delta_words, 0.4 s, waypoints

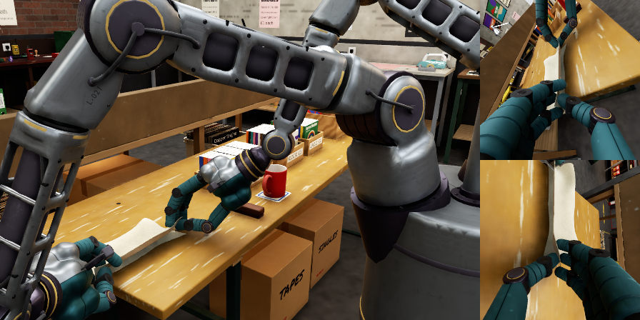R -162 534 1031, -76 65 5, -58 -71 39, 0, tips 0 -15 232, 37 2 234, 0 10 236, -37 -1 232. L -306 544 793, 11 41 90, 59 71 -39, 0, tips 0 8 229, 37 2 232, 0 -18 238, -37 -4 232. Camera 580, 0 33 94, 100 -1 0

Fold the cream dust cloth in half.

R right 1 up 3 away 2 tipaway 0 open 1t500495499i500515501m500507498r500519503 L left 1 up 2 near 1 tipaway 0 open 1t500511501i500481502m500500496r500486502
